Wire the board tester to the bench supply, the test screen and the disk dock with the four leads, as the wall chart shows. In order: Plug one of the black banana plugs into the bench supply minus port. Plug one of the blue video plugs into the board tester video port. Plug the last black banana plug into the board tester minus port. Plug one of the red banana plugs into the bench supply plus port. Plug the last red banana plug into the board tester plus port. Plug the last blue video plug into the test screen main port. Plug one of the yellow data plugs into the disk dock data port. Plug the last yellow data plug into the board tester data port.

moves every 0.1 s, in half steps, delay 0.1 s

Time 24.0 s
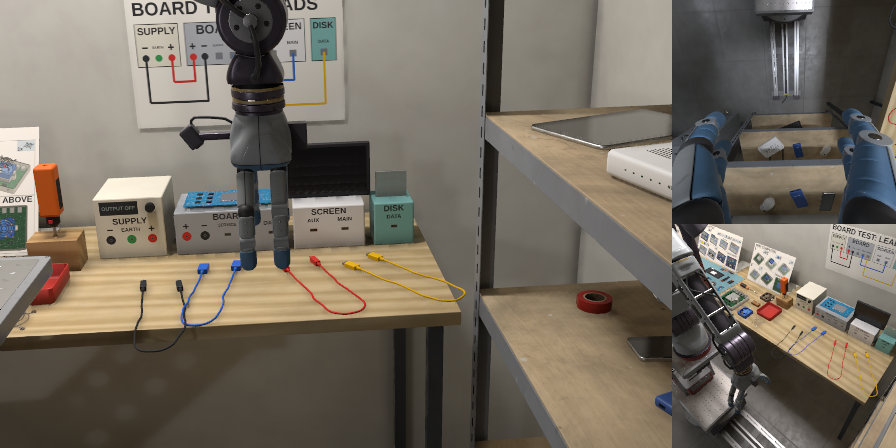C519 R478585472500600500493500600126t518426647i518574647m482574647r482426647e408459470

hold
R502506500
R506518501e508516500
R506528501e508526500
R500528500e502524500
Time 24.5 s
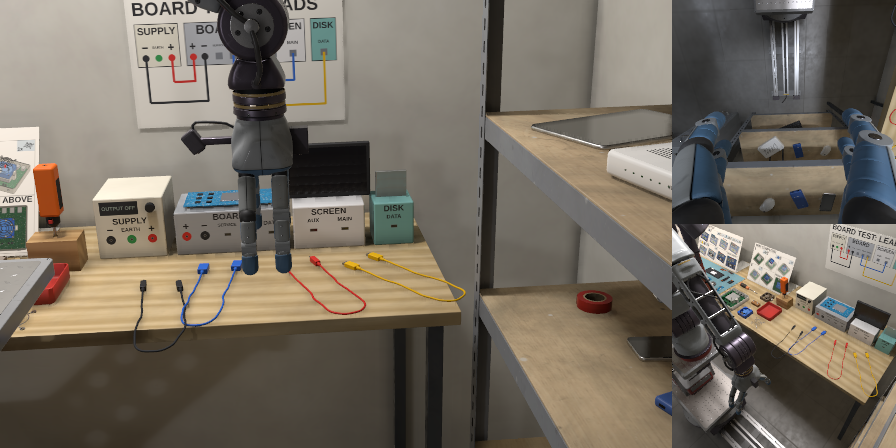C519 R479589472500600500493500600126t518426647i518574647m482574647r482426647e409462470

R492512498e494510501
R494504499
hold
hold
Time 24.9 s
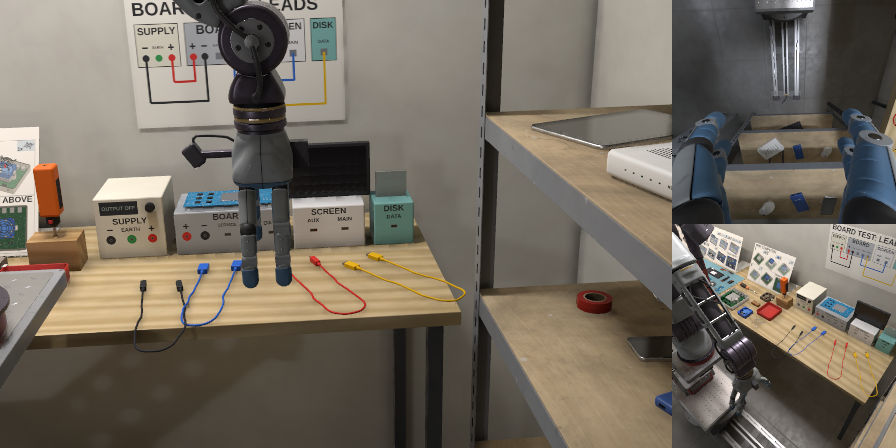C519 R478590472500600500493500600126t518426647i518574647m482574647r482426647e408464470

hold
hold
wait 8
R490504514500496500500t500501500i500499500m500499500r500501500
R482508533500492500500t500505500i500495500m500495500r500505500
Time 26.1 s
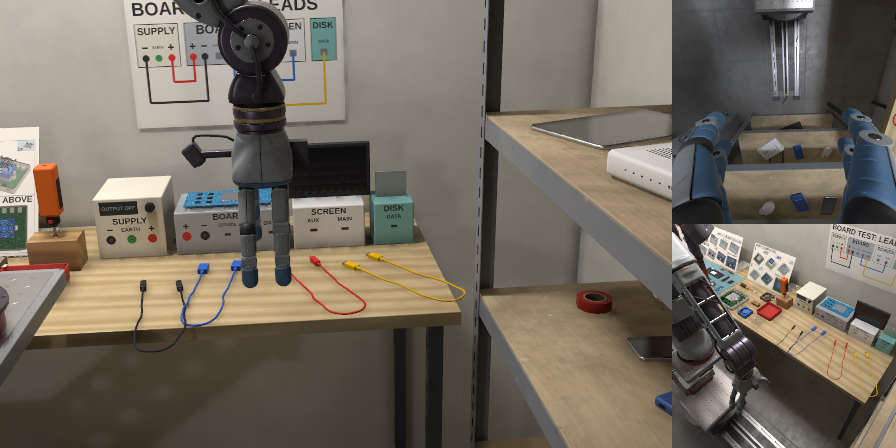C519 R477591473500600500492500600126t518426647i518573647m482573647r482427647e408463470

R468514556500486500500t500508500i500492500m500492500r500508500
R458520574500482500500t500510500i500490500m500490500r500510500
R450522587500478500500t500510500i500490500m500490500r500510500
R450524591500476500500t500508500i500490500m500490500r500510500
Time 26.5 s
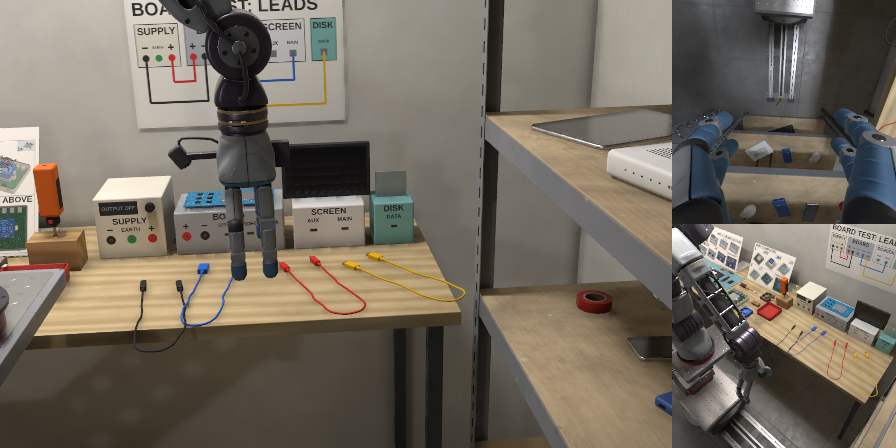C519 R469594487500600499481501598108t518438647i518562647m482562647r482438647e405463475

R450524591502476500500t500506500i500490500m500490500r500510500
R450524591502476500500t500505500i500489500m500489500r500511500
R448522590502476500500t500506500i500489500m500489500r500511500
R447520592502476500500t500507500i500496500m500496500r500504500
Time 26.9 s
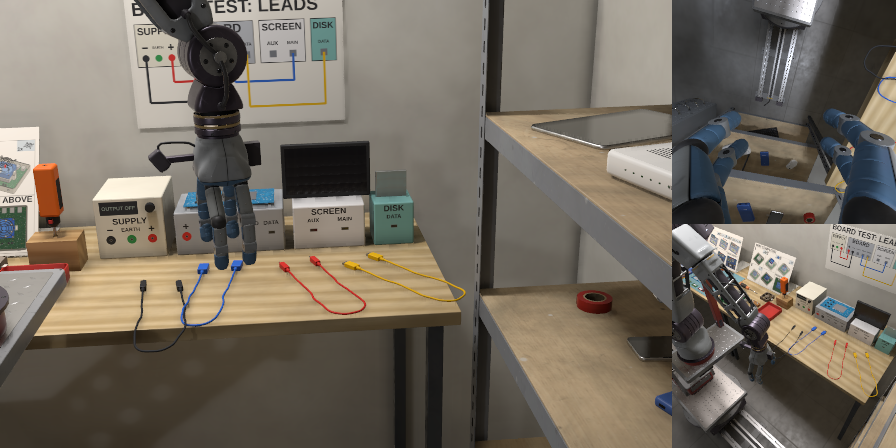C519 R458599506500600499464501593087t518446647i518549647m482549647r482451647e404463482

R449520593502478500500t500508500i500496500m500496500r500504500
R449522593502478500500t500508500i500497500m500497500r500503500
R451524595502476500500t500503500i500488499m500488499r500512499
R449522595501476502500t500497500i500500499m500500499r500500499
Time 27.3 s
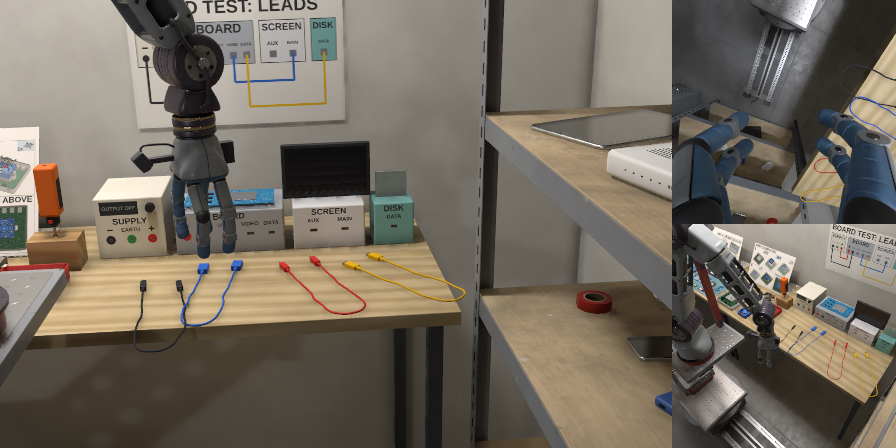C519 R448603525501600500449501586072t518455647i518543647m482543647r482457647e403464491

R451522593501476502500t500499500i500501500m500501500r500499500
R450522591502476500500t500502500i500498500m500498500r500502500
R451522591502478500500t500515498i500480497m500480497r500520497
R453522585502480500500t500501500i500501500m500501500r500499500
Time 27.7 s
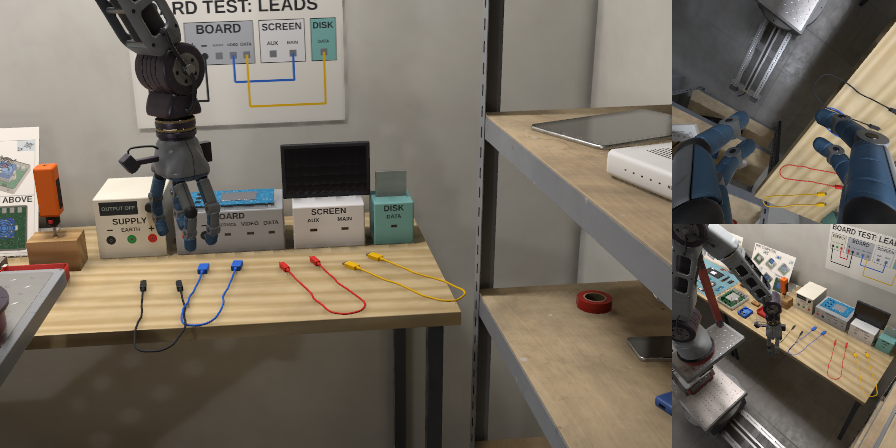C519 R437608544500600500435501576063t518458647i518537646m482537646r482463646e403467502

R463516567502484500500t500498500
R475510545502488500500
R489506522
hold
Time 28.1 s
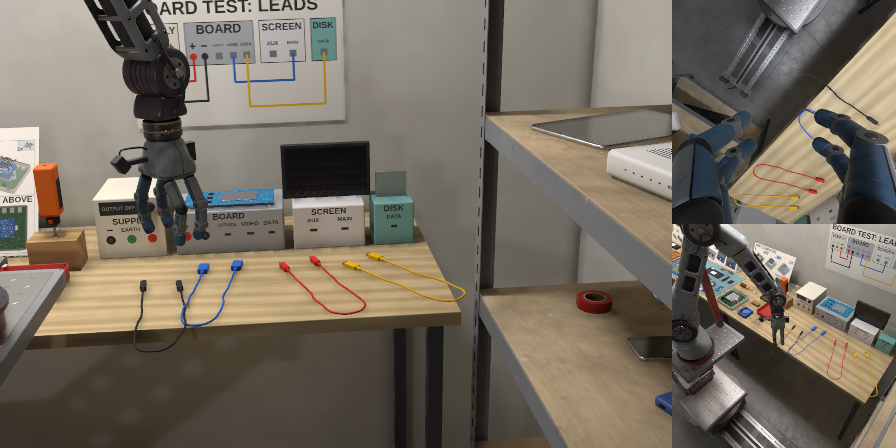C519 R431611554500600500429500570071t518456647i518543647m482543647r482457647e402470509

R500500500
hold
hold
B503500506
B509500517
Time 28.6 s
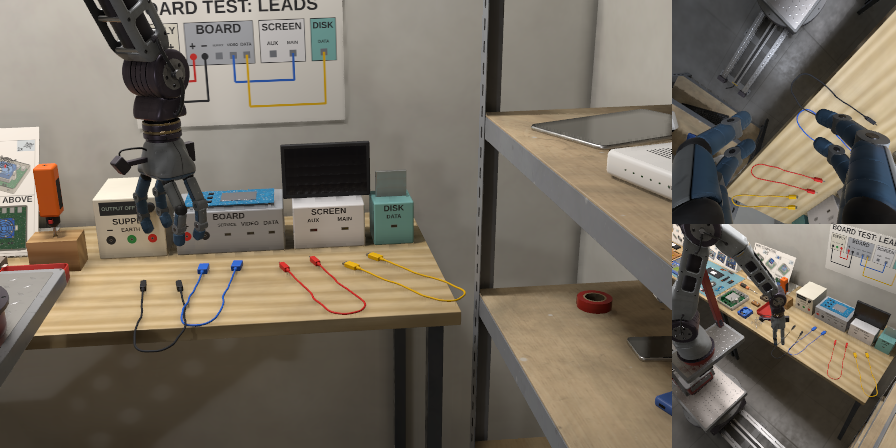C519 R431611554500600500429500570071t518456647i518543647m482543647r482457647e402470510

B516500530
B523500541
B529499552
B535497561
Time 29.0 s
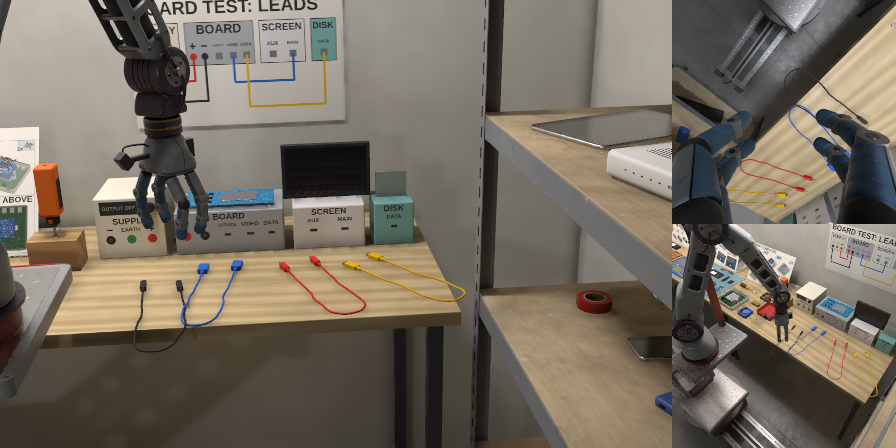C519 R429611564500600500423500563072t518456647i518543647m482543647r482456647e405470519

B539496569
B542494575
B544491580
B545488582
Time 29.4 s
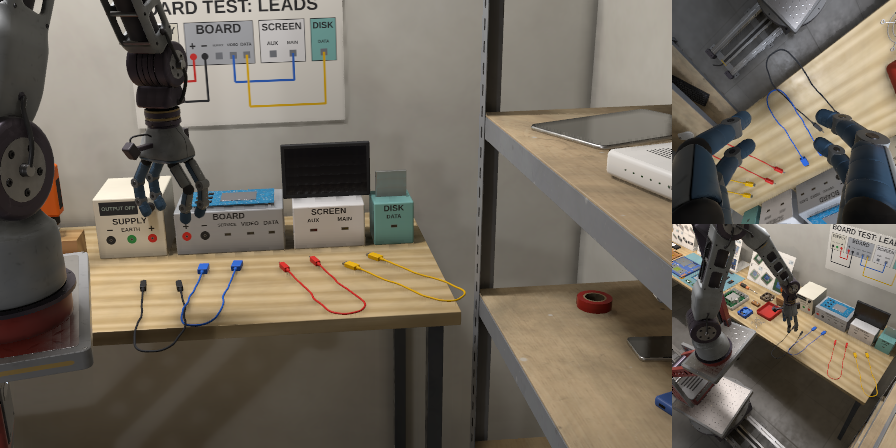C519 R424611584500600500412500547072t518456647i518543647m482543647r482456647e409470535

B545485582
B543483579
B539482575
B534481570
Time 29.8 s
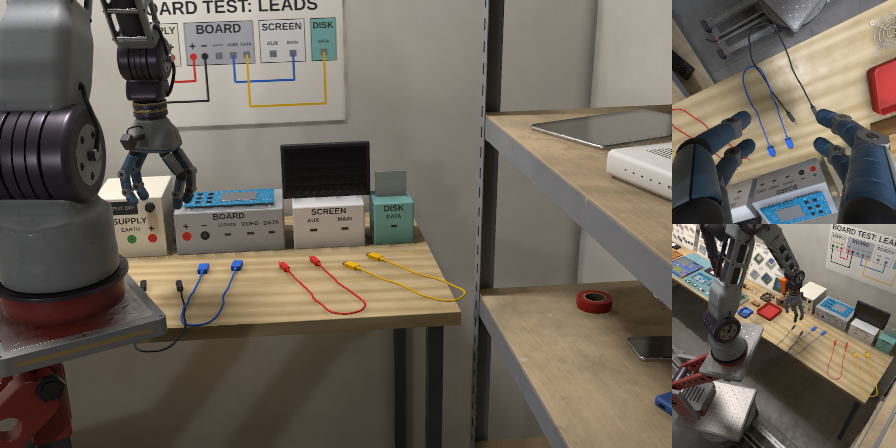C519 R414611601500600500403500525072t518456647i518543647m482543647r482456647e411470549

B529482563
B525484554
B519486543
B513489531
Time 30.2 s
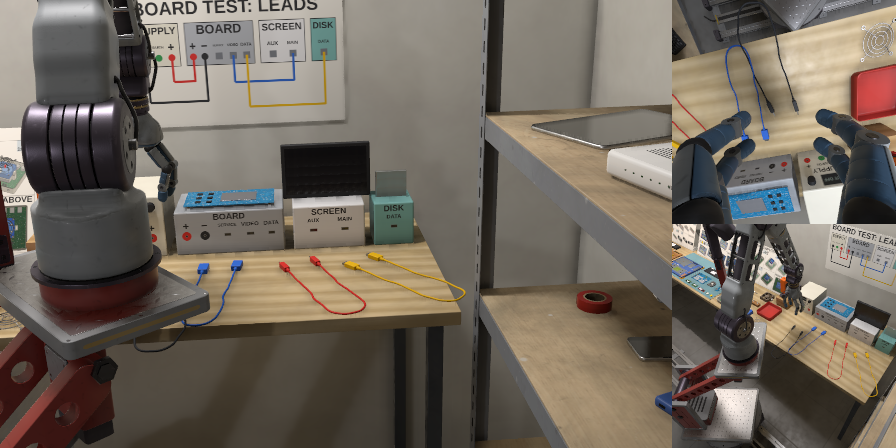C519 R404611609500600500400500508072t518456647i518543647m482543647r482456647e410470556

B508493518
hold
hold
hold
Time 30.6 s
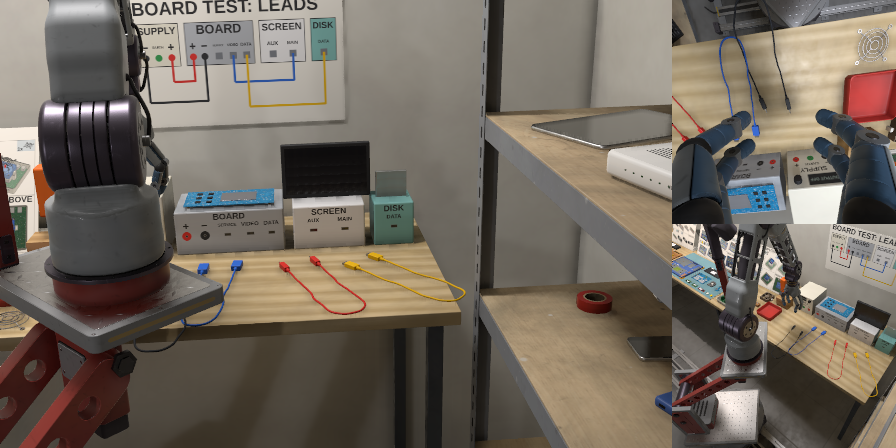C519 R401611610500600500400500503072t518456647i518543647m482543647r482456647e410470557

hold
hold
R500516500500498500500t500502497i500498497m500498497r500502497
R498534500500494500500t500506492i500495492m500495492r500506492
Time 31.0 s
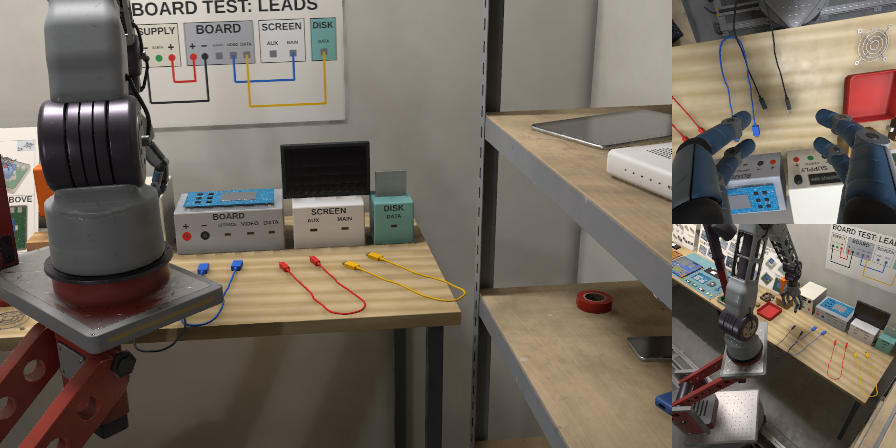C519 R401612610500600501400500503070t518457646i518543646m482543646r482457646e410470558

R498562501500490500500t500509488i500492488m500492488r500508488
R496584501500486500500t500510487i500491487m500491487r500509487
R498600501500484500500t500509491i500490491m500490491r500509491
R496600499500482500500t500506496i500490496m500490496r500510496
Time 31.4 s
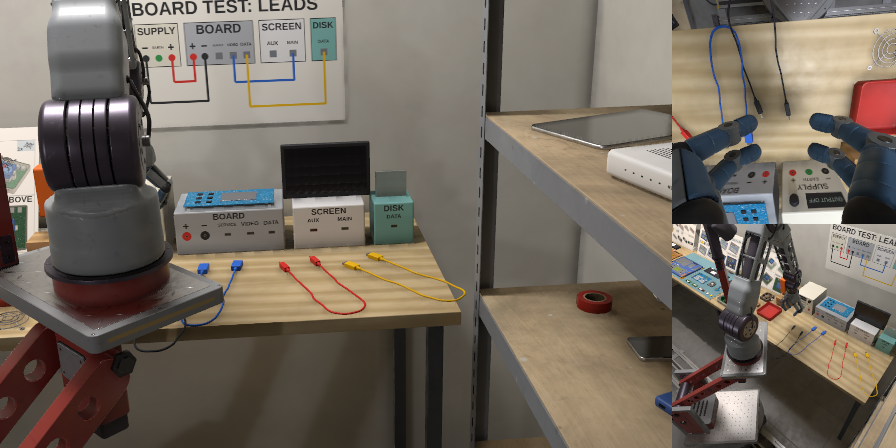C519 R401628610500600500400500494046t518469631i518531632m482531632r482469632e408479571

R496598501500482500500i500490499m500490499r500510499
R496592501500484500500t500503500i500495500m500495500r500505500
R496572499502488500500t500505500i500495500m500495500r500505500
R498548500502492500500t500507500i500496500m500496500r500504500
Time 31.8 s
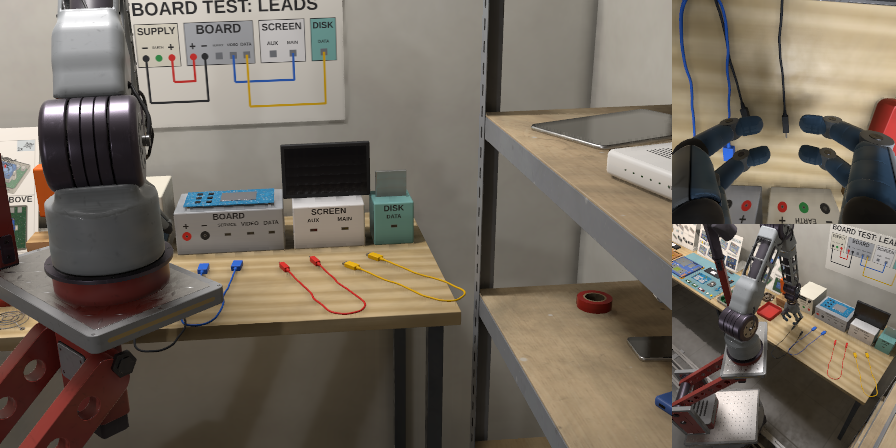C519 R400646610500600500402500483033t518474631i518523631m482523631r482477631e404492586

R498522500t500505500i500497500m500497500r500503500
R500508500t500503500
Rt500500499i500497499m500497499r500503499
Rt500504497i500491496m500491496r500509496
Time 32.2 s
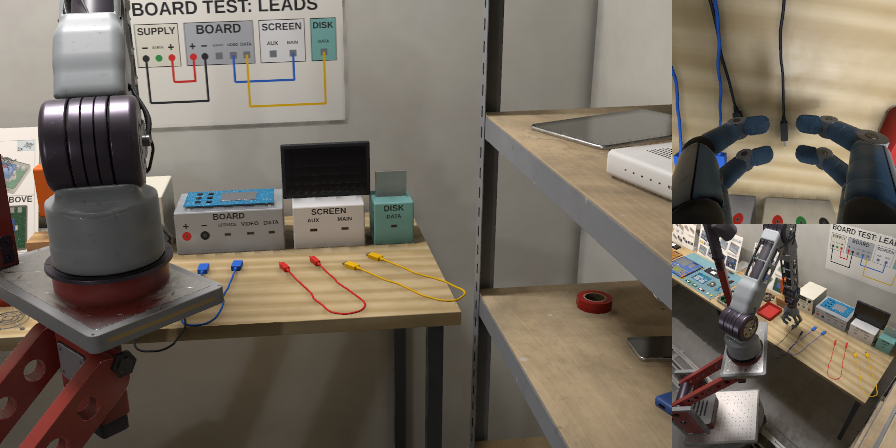C519 R400649610500600500402500481024t518479631i518519631m482519631r482481630e404494588

R500502500t500502500i500501500m500501500r500499500
R500512502t500501501i500503501m500503501r500497501
R500528502
R500550500
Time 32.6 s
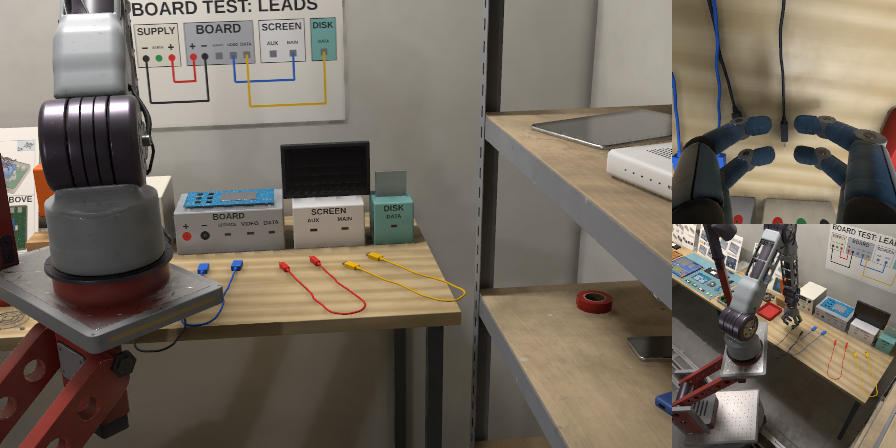C519 R400652610500600500402500481022t518481630i518519630m482519630r482481630e404497590

R500566500
R500560498
R500542500500500500500
R500520500
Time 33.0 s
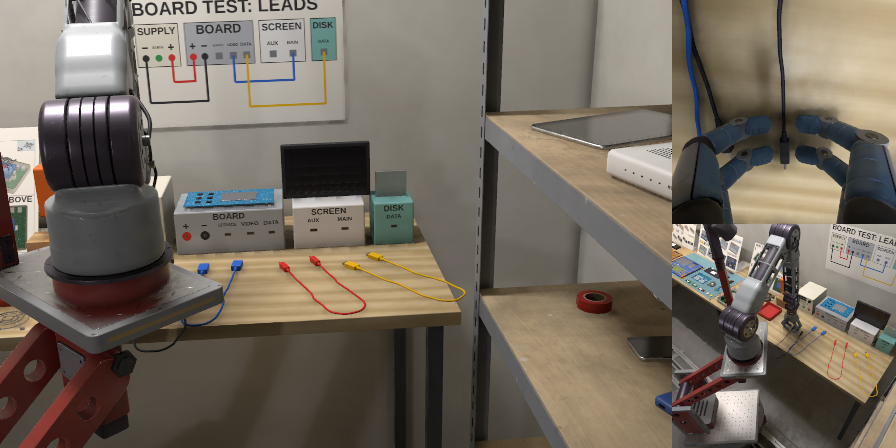C519 R400663610500600500402500481023t518481631i518520630m482520630r482480630e402507597

hold
hold
Rt500502500i500499500m500499500r500501500
Rt500506500i500495500m500495500r500505500
hold
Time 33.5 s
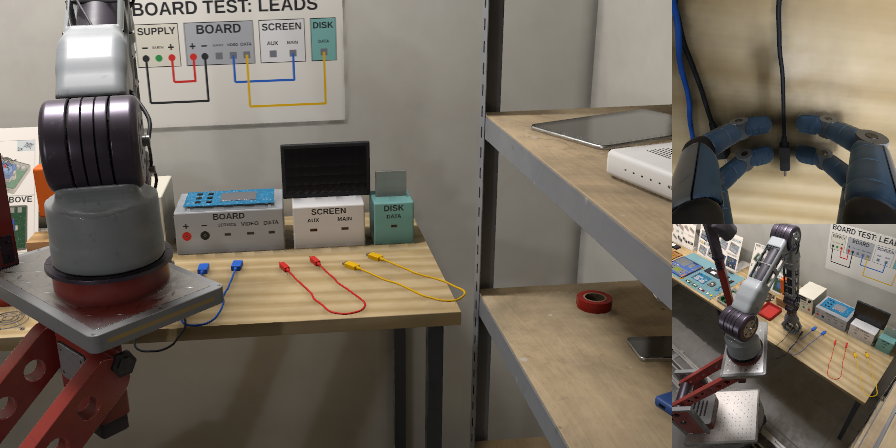C519 R400664610500600500402500481021t518482631i518519630m482519630r482481630e402508598

Ri500495500m500495500r500505500
Rt500502500i500495500m500495500r500505500
Rt500502500i500495500m500495500r500505500
Rt500503500
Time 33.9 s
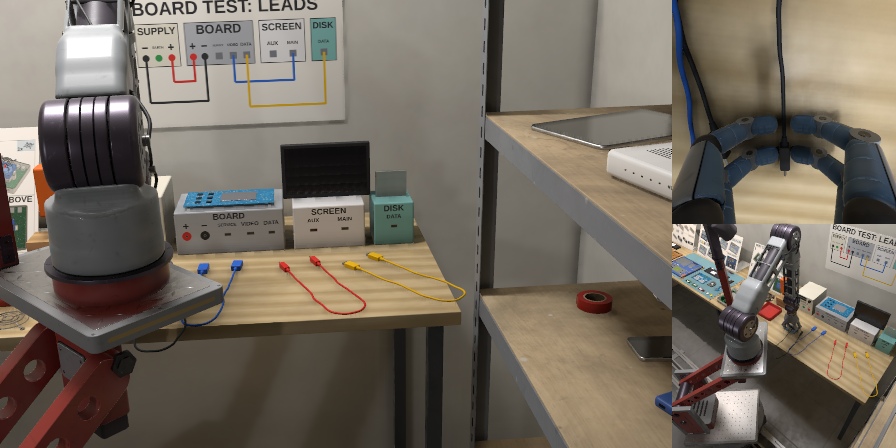C519 R400664610500600500402500481010t518487631i518513630m482513631r482487630e402508598

Rt500500499i500498499m500497499r500503499
Rt500504496i500492495m500490494r500510494
Rt500508494i500485490m500483489r500517489
Rt500509494i500485490m500482488r500518488
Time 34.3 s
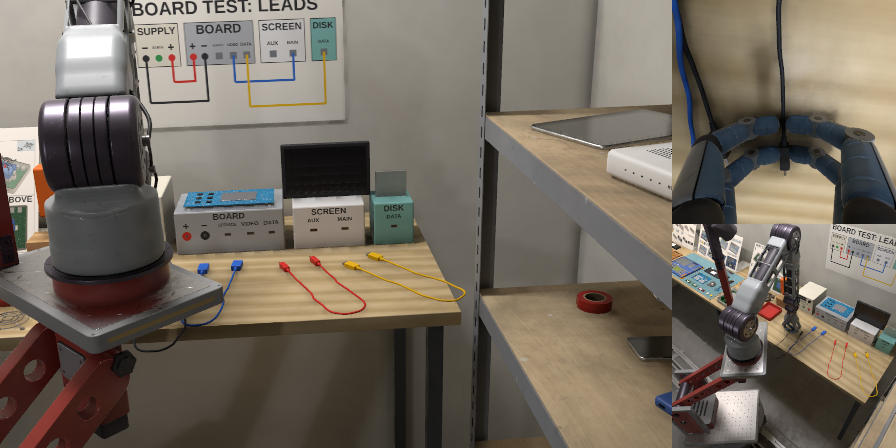C519 R400664610500600500402500481000t518490628i518507628m482512630r482488630e402508598

Rt500506497i500491495m500483489r500517489
Rt500504498i500493496m500485490r500515490
Rt500503498i500494496m500486491r500514491
Rt500498504i500506504m500498501r500502501
hold
Rt500498503
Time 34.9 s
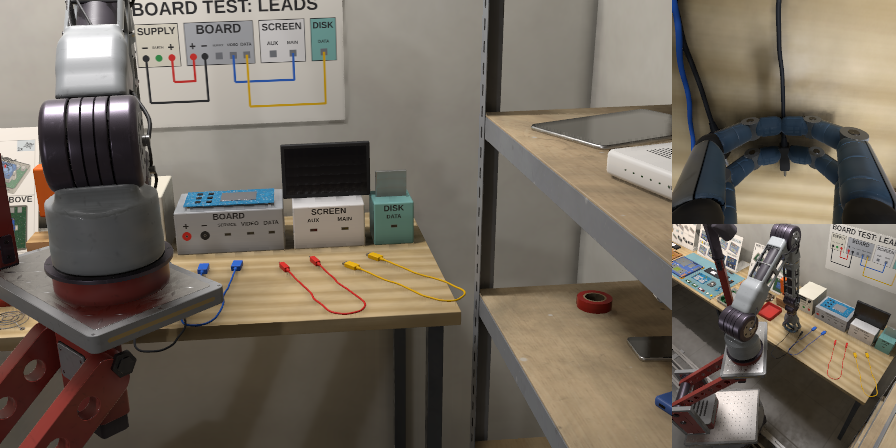C519 R400664610500600500402500481001t518491630i518508629m482512631r482488631e402507598

R500498500
R497490503m500496499r500504499
R494478509
R482458522500502502500m500495498r500505498
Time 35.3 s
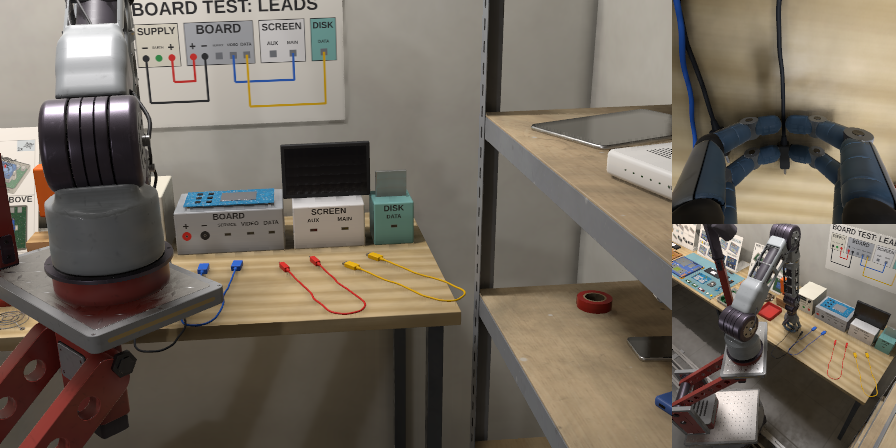C519 R399662611500600500402500481004t518490631i518510630m482512632r482488632e402505596

R468446538499506506500
R451452558498510508500m500495497r500505497
R439470574498510508500m500494497r500506497
R429486582500510510500
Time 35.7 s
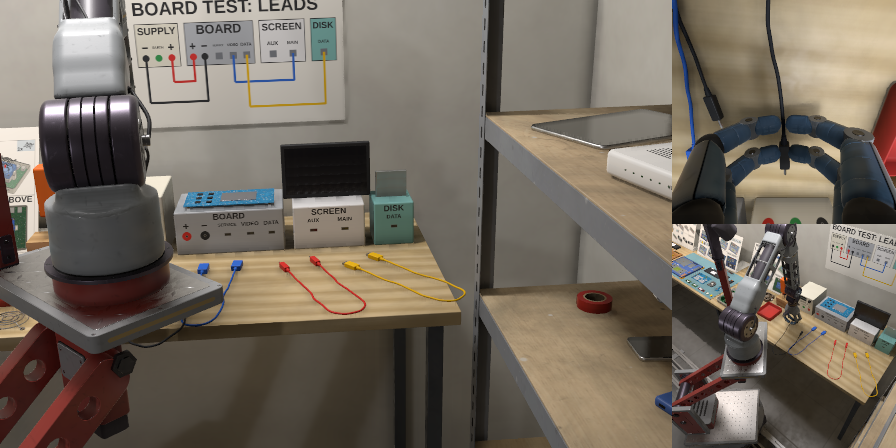C519 R390653622496600499401495487004t518490631i518510630m482512632r482488632e400501592

R428496579500510510500m500494497r500506497
R431506574500508508500m500494496r500506496
R439512566499506506500m500493496r500507496
R461510550
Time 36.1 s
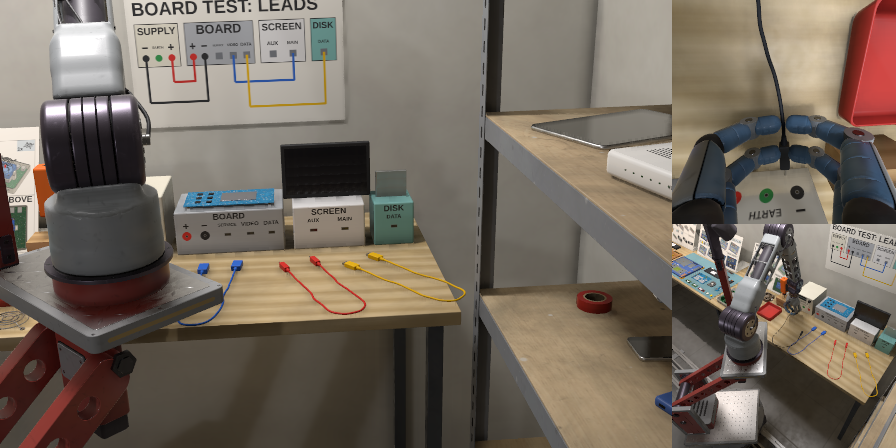C519 R376653637490599499401490492004t518490631i518510630m482512631r482488631e394507595

R481506535m500493496
R496502518502500500500r500507496
Rm500492496r500508496
R500500500
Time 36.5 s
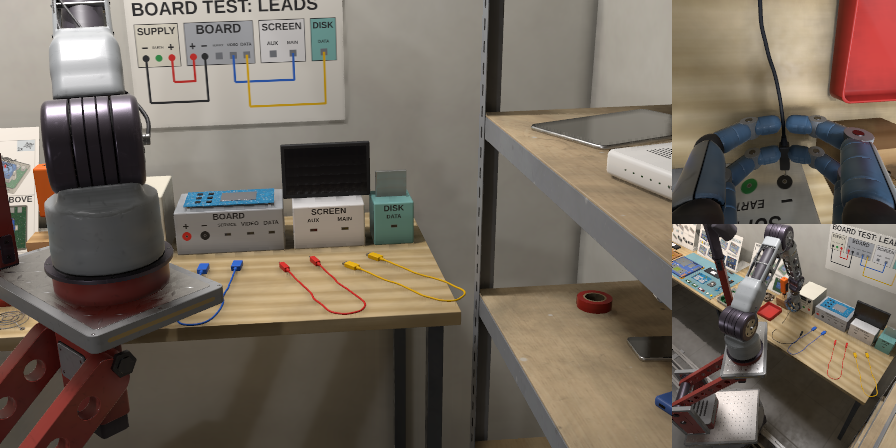C519 R373654641490599499401490493004t518490631i518510630m482512631r482488631e393510597

hold
R500500502m500492495
R501500506m500491495r500509495
R500502510
R499502512
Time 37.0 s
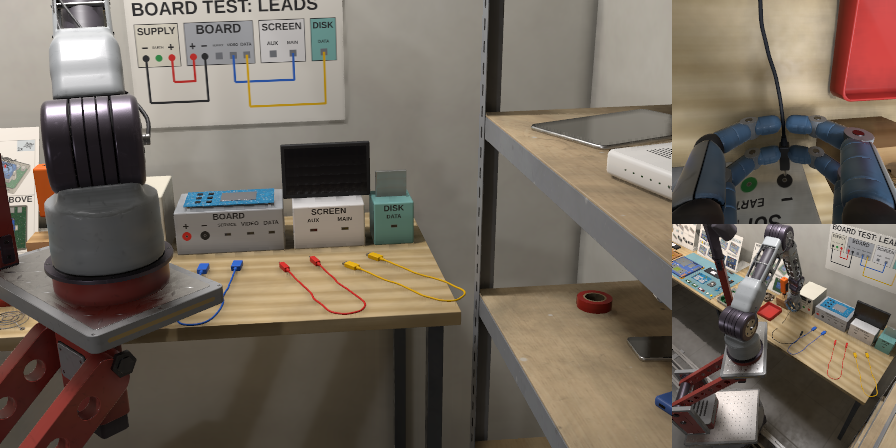C519 R373654642490599499401489493004t518490631i518510630m482511631r482488631e393510597

R499502512
R502500509m500490495r500510495
R500500508
R500500508
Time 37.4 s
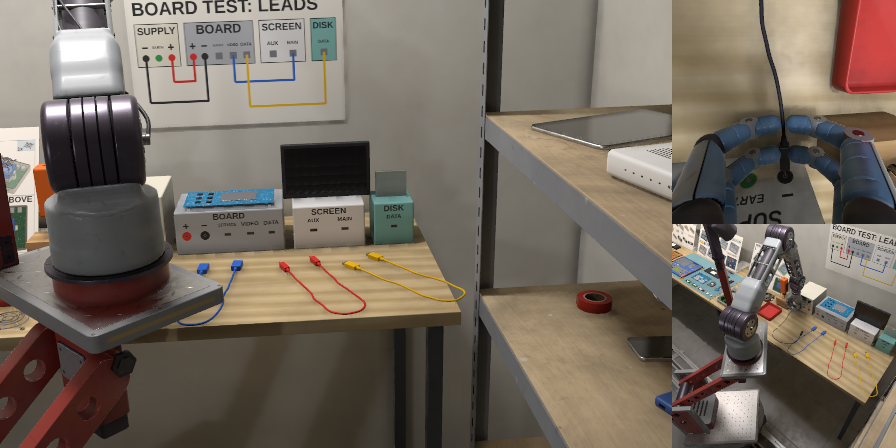C519 R373654644490599499401489493004t518490631i518510630m482511631r482488631e393511598

R500500508t500502500i500499500m500495497r500506497
R500500508t500505500i500495500m500498499r500502499
R498500508m500499499r500501499
Rt500502500i500498500m500499499
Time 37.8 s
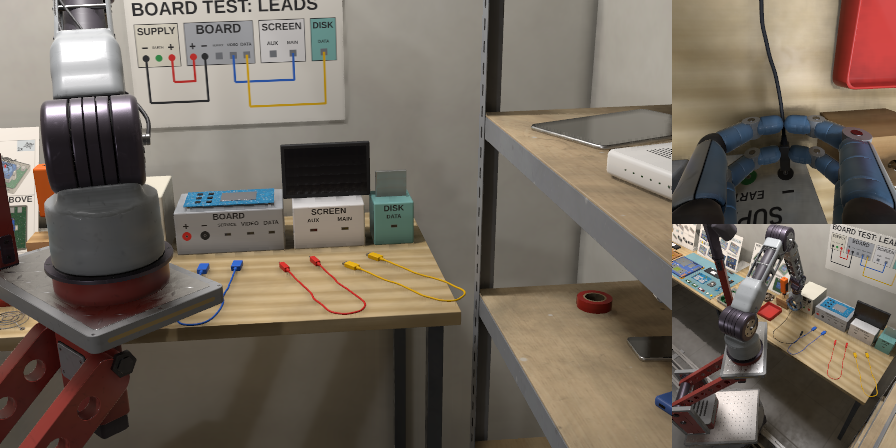C519 R373654646489599499401489493000t518493631i518507631m482512631r482488631e393512598

Rt500502497i500495496m500492496r500508496
Rt500508493i500487490m500484490r500517490
Rt500513489i500480483m500476483r500524483
Rt500514489i500479483m500475481r500525481
